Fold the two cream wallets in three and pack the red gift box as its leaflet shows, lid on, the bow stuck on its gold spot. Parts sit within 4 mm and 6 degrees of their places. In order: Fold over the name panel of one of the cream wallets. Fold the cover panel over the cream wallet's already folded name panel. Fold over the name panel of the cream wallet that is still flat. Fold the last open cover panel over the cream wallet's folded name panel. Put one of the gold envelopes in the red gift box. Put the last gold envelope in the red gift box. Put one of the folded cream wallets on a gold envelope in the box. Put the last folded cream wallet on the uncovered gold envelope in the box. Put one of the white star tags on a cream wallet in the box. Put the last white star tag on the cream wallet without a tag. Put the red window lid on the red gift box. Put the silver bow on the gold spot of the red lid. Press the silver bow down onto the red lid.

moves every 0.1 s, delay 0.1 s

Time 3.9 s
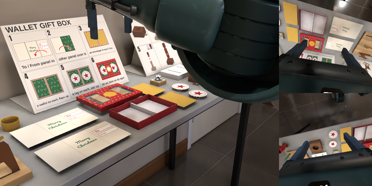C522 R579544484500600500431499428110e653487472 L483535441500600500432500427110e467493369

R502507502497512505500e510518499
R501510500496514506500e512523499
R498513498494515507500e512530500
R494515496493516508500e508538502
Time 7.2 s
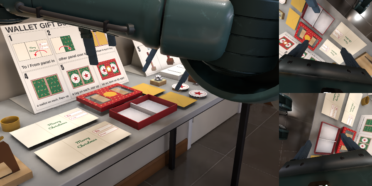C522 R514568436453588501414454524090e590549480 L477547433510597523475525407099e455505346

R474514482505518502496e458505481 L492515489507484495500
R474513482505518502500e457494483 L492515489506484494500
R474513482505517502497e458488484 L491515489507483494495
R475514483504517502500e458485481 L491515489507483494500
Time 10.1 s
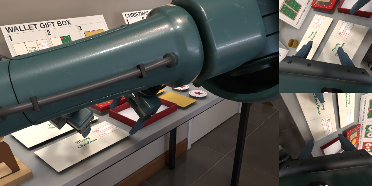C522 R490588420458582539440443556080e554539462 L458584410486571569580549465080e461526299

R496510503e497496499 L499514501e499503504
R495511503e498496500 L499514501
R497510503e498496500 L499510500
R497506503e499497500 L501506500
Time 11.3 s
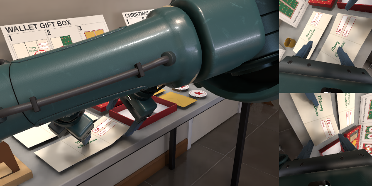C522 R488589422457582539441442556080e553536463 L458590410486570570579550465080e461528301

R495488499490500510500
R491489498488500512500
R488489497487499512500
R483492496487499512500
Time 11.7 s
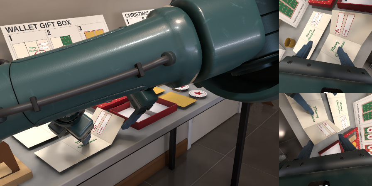C522 R485584421446579527449443564080e559536468 L458590410486570570579550465080e461528301

R479494497487500512500
R476497499489500510500
R475500500492500507500
R477502499496500504500
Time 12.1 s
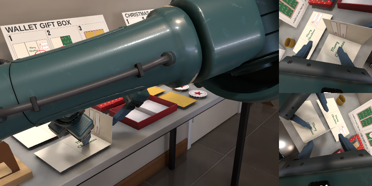C522 R475581420432572511458449575080e563541469 L458590410486570570579550465080e461528301

R481504497 L500501499
R487506496 L498497498
R492506495 L495492494
R495506495 L489486485
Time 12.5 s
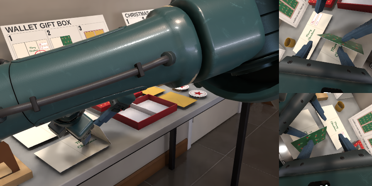C522 R468583419430571510459450576080e560542466 L457589410486571569579550465080e461527300

R496506495 L485484477
R496508496 L489489482499500501500
R496509496 L496497490497500503500
R497509497 L500502491494500506500
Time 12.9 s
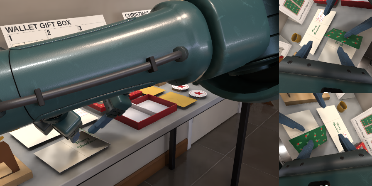C522 R466586417430571510459449576080e558543464 L453584402485571569579550465080e464522293

R498507498 L502503487491500508500
R498506498 L502503483489500509500
R498505499 L502503481488500511500
R499505499 L502504479488500512500
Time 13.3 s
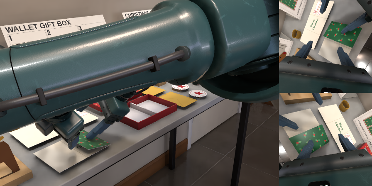C522 R465589416430571510459450576080e558545462 L453585397477577560573554458080e464522292

R500505499 L502503480488500511500
L502502482488500510500
L501502485490500508500
L501502489493500506500
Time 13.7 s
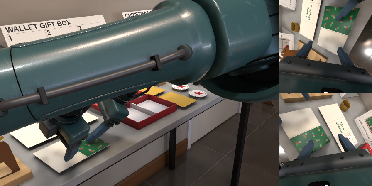C522 R465590415430571510460449576080e558545462 L454586387462582544563557447080e464522292

L501501493496500504500
hold
hold
hold
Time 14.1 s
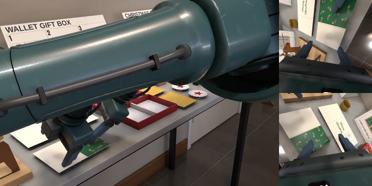C522 R465590415430571510460450576080e558546462 L455586385458582539560558444080e464522292

L500507499500498500500
L500513498500496501500
L499514499
L498512501
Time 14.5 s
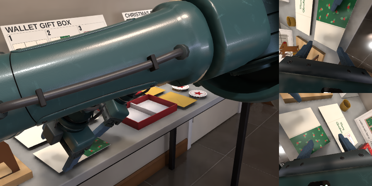C522 R465590415430571510459450576080e558546462 L454591384456581538561558446080e464524293

L497508503
L496503503
L496500503500500500500
L498498502
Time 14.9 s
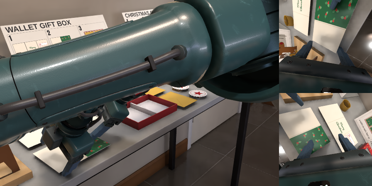C522 R465590415430571510460450576080e558546462 L453592385456582537562557446080e463525294

L499495501
L500491501
L500488501502500498500
L501487502505500496500
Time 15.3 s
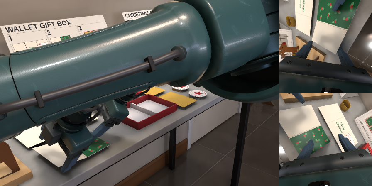C522 R465590415430571510460450576080e558546462 L453589386457582538562557447080e464524293

L501487503508500493500
L501487506511500490500
L501488509513500489500
L502489513514500488500
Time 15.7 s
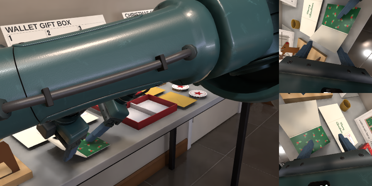C522 R465590415430571510460450576080e558546462 L454584387466581549569556454080e466521289

L502492517514500488500
L500494521513500489500
L498497524511500491500e494502509
L498500525508500493500e491504516
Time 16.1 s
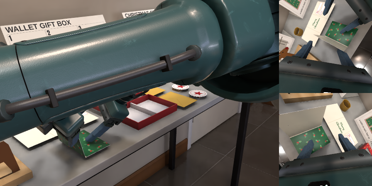C522 R465590415430571510460450576080e558546462 L454581395480574564578552465080e467520287

L499502523504500496500e490504517
L501504519e491505517
R502497502 L503505514e494507513
R506492505 L504506508
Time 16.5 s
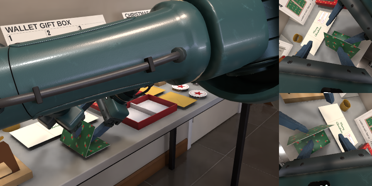C522 R465590415430571510459450576080e558546462 L454582405484571568580550468080e463522294

R514486512 L504506505
R521483518 L504507505
R515488512 L504508505
R505496504 L504509504
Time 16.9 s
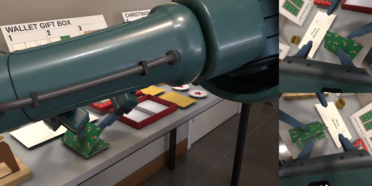C522 R472584421430571510459450576080e563543469 L456585408483571568580550468080e461525298

L503508502
L502507502
L501506503
L501506502
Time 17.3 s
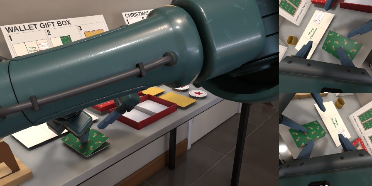C522 R472584421430571510459450576080e563543469 L457588409483571568580550468080e461527300

L501505501
L501504500
hold
L500503500
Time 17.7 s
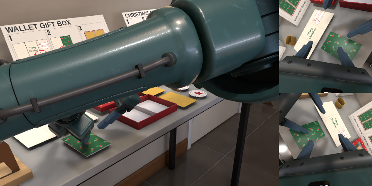C522 R472584421430571510459450576080e563543469 L457590409483571568580550468080e461528300

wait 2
R499501503501500499500 L499496500
R497501506503500497500 L497490503
R495502512506500495500 L487486514
R494503518508500492500 L476488524500501500500
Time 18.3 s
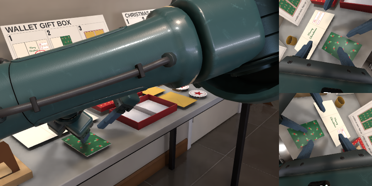C522 R471585423432573512458448575080e562541469 L456587411483571568580550468080e460527302

R493504522510500490500 L467493533500502500500e489495530
R492503525512500489500 L463498537e489496537
R492504526512500488500 L464501536500501500500
R492503526512500488500 L468502532500502500500
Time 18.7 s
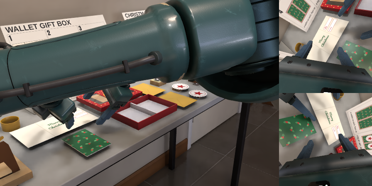C522 R468586433444579525450444566080e556534466 L442584425485571569580550466080e456526317

R493502523511500490500 L476501523
R494502519509501492500 L485500513
R496501514506501494500 L493500505
R498500509504500496500
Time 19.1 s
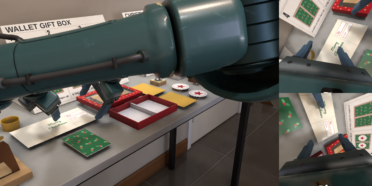C522 R465587442455582536442443558080e552531463 L433585433486571569579549465080e455526325

R499500504
L500500500
hold
hold
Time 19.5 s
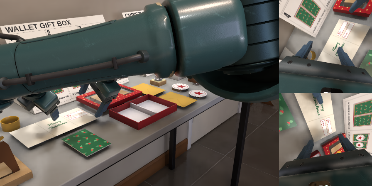C522 R464587444458582539440443556080e551530462 L433585434486571569579550465080e455526325

R499507501501500500500 L500507501501500500500
R498513503 L500512501
R498514503501500500500 L500513500
R498511503 L501510500
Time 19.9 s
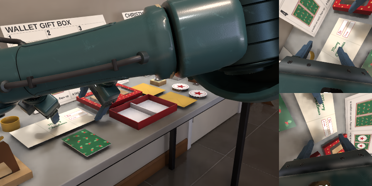C522 R464591445458581540440442555080e550532461 L432589434486571569579550465080e455528326

R497507503 L501506500
R497503503
R497501503
R498499502
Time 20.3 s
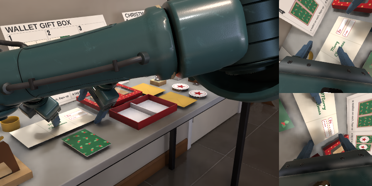C522 R463593446458582540440442555080e550533460 L433590434486570570579550465080e455529326

R498495501
R499491500
R499488500498499502500
R498487500495500504500
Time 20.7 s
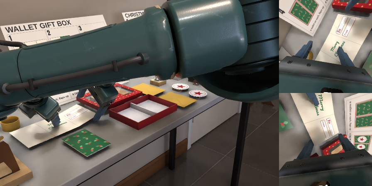C522 R462590446457581539441442556080e551531461 L433590434486571570579550465080e455529326

R497487499492500507500
R495487498490500510500
R491488498488500512500
R487489497487500512500
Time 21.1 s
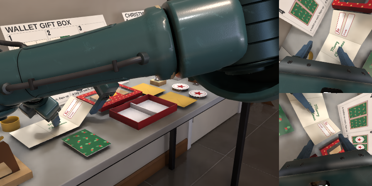C522 R461585445448580529447443563080e554531465 L433590434486571570579550465080e455529326

R483492497487500512500
R479494497487500512500
R476497499489500510500
R475500500492500508500
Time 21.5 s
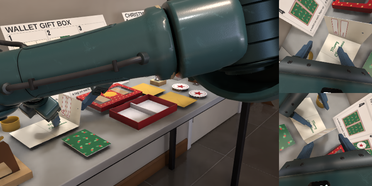C522 R453582444434574514457448574080e557535467 L433590434486571570579550465080e455529326

R477503499
R481505497 L499502500
R487505495 L498498498
R492506495 L495493494500500501500
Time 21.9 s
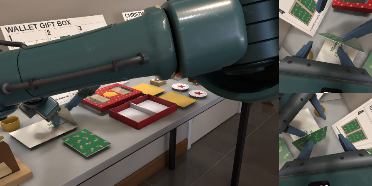C522 R443583443431571510459450576080e552537461 L432589434486571569580550465080e455529326

R495506496 L488486485
R496506496 L484483478
R496508496 L489489482499500501500
R496509495 L497497490497500503500
